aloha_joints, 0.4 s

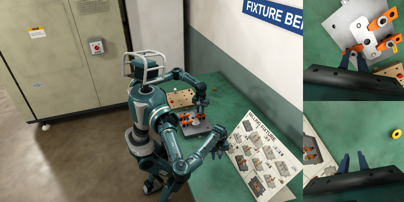R joints 123 107 -118 129 85 -99 -47, 271 -429 66, -1 0 -100, -95 32 1, 27. L joints 91 4 -85 93 92 -95 -56, 386 -68 110, 0 0 -100, -57 82 0, 23. Torso joints 365. Base. Camera -285 -1101 1085, 24 78 -57, 93 -36 -11
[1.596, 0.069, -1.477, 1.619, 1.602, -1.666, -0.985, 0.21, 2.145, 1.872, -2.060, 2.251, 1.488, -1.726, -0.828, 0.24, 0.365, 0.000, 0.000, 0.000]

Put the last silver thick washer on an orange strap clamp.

[1.583, 0.070, -1.488, 1.622, 1.588, -1.655, -0.984, 0.00, 2.145, 1.872, -2.060, 2.251, 1.488, -1.726, -0.828, 0.24, 0.365, 0.000, 0.000, 0.000]
